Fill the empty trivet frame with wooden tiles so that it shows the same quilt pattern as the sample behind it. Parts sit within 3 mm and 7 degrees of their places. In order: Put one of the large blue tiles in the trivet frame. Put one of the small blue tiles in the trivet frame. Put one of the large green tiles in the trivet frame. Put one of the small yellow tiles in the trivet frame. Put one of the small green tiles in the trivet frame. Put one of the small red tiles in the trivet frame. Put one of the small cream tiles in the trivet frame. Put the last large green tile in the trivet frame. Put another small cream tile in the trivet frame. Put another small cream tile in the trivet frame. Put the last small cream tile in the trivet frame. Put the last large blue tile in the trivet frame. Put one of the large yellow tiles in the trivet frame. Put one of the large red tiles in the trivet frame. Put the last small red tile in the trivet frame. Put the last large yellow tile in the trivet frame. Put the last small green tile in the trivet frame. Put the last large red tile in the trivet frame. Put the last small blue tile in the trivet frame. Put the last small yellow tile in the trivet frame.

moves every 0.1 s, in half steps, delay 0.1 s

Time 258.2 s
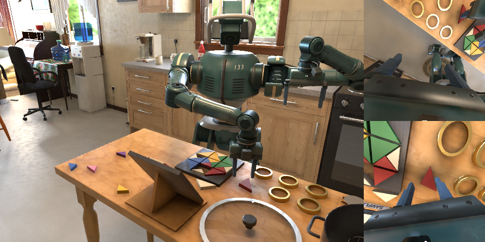C522 R558641465500600500599500489053e495574507 L614582494499600500405499530110e677559516

R505528493
R500522500
R500516500
hold
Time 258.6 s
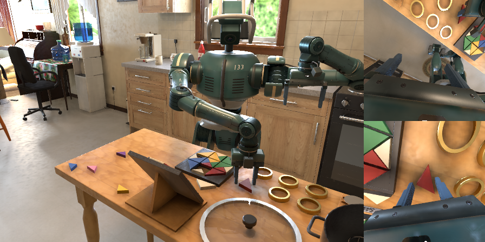C522 R559647463500600499600500491053e499577508 L614582494499600500405499530110e677559516

R501502502
hold
hold
R500500500500498500500
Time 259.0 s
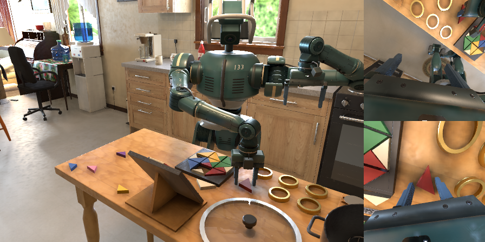C522 R559647464500600499600500491053e499578508 L614582494499600501405499530110e677560516

hold
hold
R500500500500500500497
hold
hold
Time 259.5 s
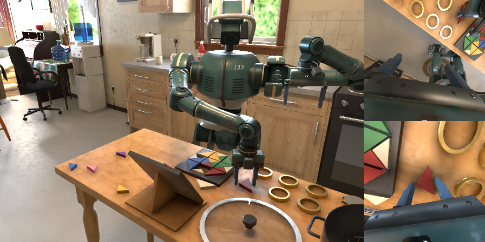C522 R559647464500600499600500492053e499578508 L614582494499600501405499530110e677560516

R500500500500500500497
hold
R500500500500500500497
hold
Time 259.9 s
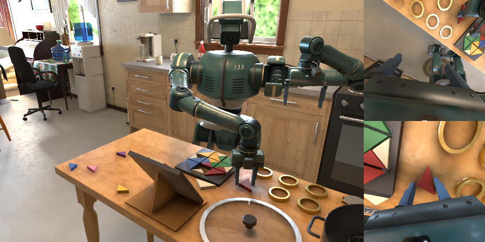C522 R559647464500600499600500492047e499578508 L614582494499600501405499530110e677560516

R500500500500500500497
hold
R500500500500500500497
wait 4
R500482500
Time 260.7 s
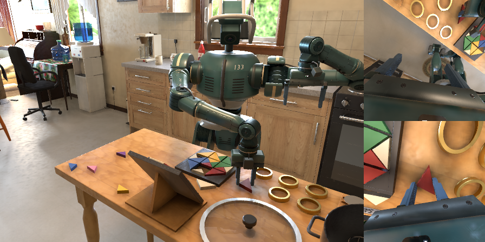C522 R559647464500600499600500492041e499578508 L614582494499600501405499530110e677560516

R499466498500502500500
R497462500500506500500
R497466503500510500500
R493476504500518500500
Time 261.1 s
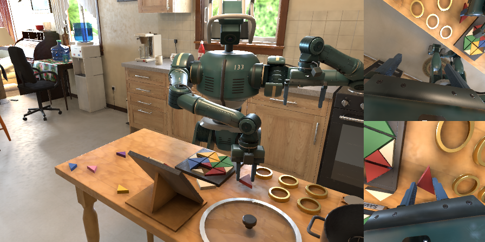C522 R559642464500600499599500490041e498575507 L614582494499600501405499530110e677560516

R490484506500526500500
R487492509500532500500
R485496510500536500500
R485498510500538500500
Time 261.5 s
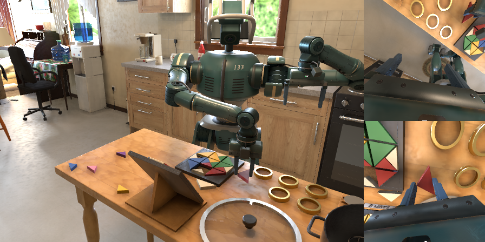C522 R557638465500600499596500472041e495573507 L614582494499600501405499530110e677560516

R486500512502538499500
R485500510502538499500
R485502510500538500500
R485502510500538500500
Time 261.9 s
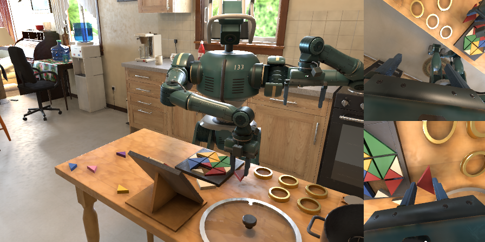C522 R554638467500600499584500446041e490573508 L614582494499600501405499530110e677560517

R485500510501538502500
R485498510501538502500
R485498510500538500500
R485500510500538500500
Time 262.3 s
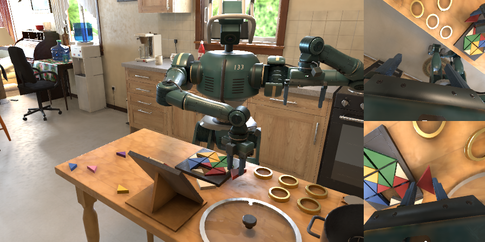C522 R550638469499600500565500424041e486572508 L614582494499600501405499530110e677560517

R485500510500538500500
R485500510500538500500
R487500509500538500500
R485500510500538500500
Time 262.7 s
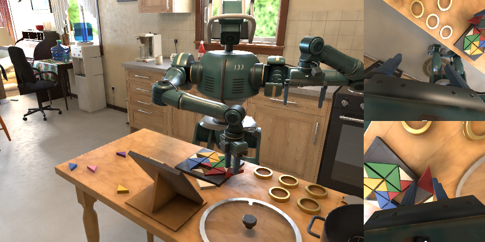C522 R547638471499600500540500409041e482572509 L614582494499600501405499530110e677560517

R482500510500538500500
R482500510500538500500
R485500510500538500500
R485500510500538500500
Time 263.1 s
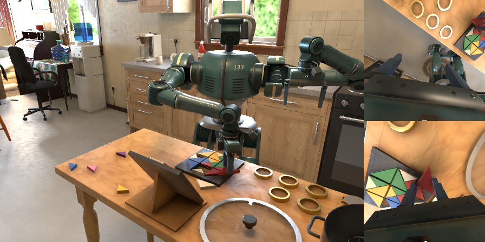C522 R543638473499600500513500401041e478572510 L614582494499600501405499530110e677560517

R485500510500538500500
R485502510500538500500
R485502510500538500500
R484500509501538502500
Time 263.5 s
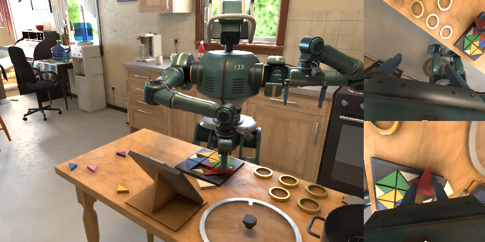C522 R540638475499600500484499401041e474573511 L614582494499600501405499530110e677560517

R485500510501538502500
R485500510500538500500
R484500512500538500500
R484500512500538500500
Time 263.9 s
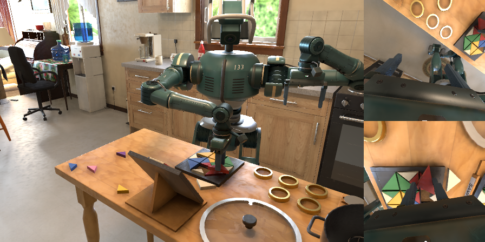C522 R536638478499600500456500410041e470573512 L614582494499600501405499530110e677560517

R484500512500536500500
R485500510500538500500
R486500512500538500500
R485500510500538500500
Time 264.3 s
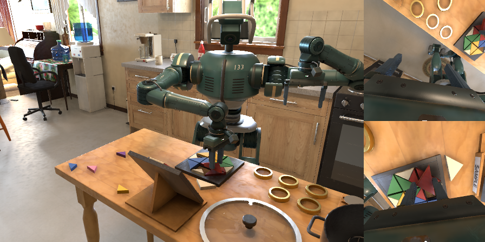C522 R533638480499600500432500426041e466573514 L614582494499600501405499530110e677560517

R484500512500538500500
R482500510500538500500
R485500510500538500500
R487500509500538500500
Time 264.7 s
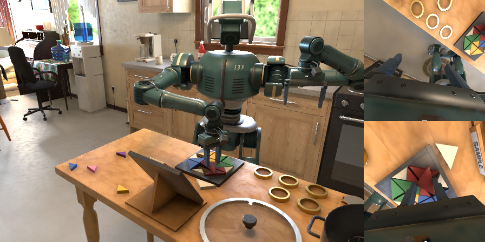C522 R529638483499600500414500449041e462574516 L614582494499600501405499530110e677560517

R487500509500536500500
R491500505500522500500
hold
hold
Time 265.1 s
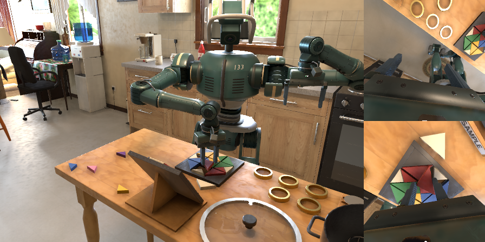C522 R526638485500600500404500471041e460574517 L614582494499600501405499530110e677560517

hold
hold
R495502504500512500500
R492504507500524500500
R491506505500522500500
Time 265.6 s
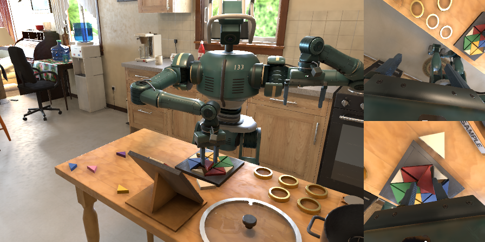C522 R526638485500600500403500474041e459574518 L614582494499600501405499530110e677560516

R493508504500514500500
R497512503
R498512501500502500500
R500508500
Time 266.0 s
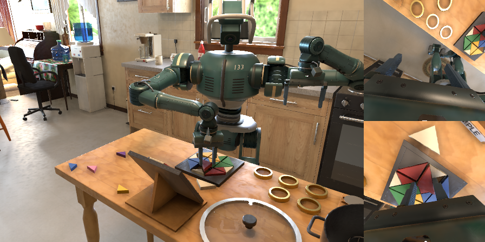C522 R525640486500600500401500485041e458575519 L614582494499600501405499530110e677560516

R500506500
hold
hold
hold
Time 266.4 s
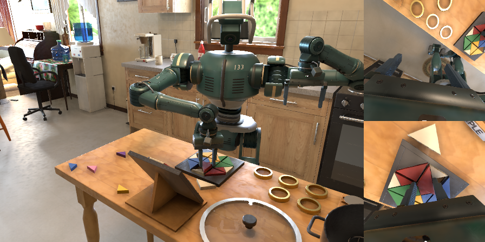C522 R525641486500600500401500486041e458576519 L614582494499600501405499530110e677560516

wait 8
R500502500
R500504500
R501506502
R500506503
R498508501
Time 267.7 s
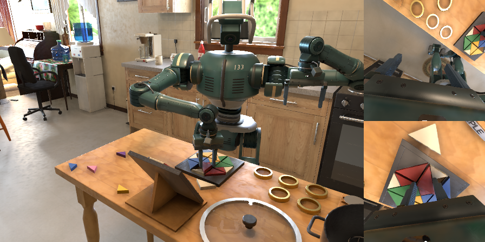C522 R525642486500600500401500486041e458577519 L614582494499600501405499530110e677560516

R497508500
R499506498
R499504498
hold
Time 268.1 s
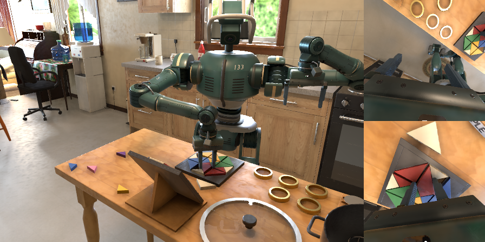C522 R524644486500600500401500486041e458577519 L614582494499600501405499530110e677560516

R499502498
hold
hold
hold
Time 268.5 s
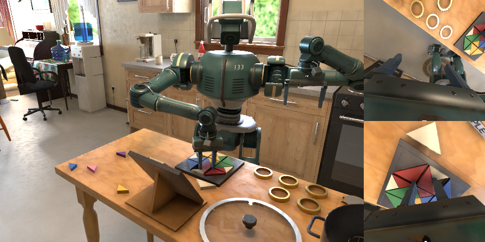C522 R524644486500600500401500486041e458578519 L614582494499600501405499530110e677560516

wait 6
R500500500500500500504
hold
hold
hold
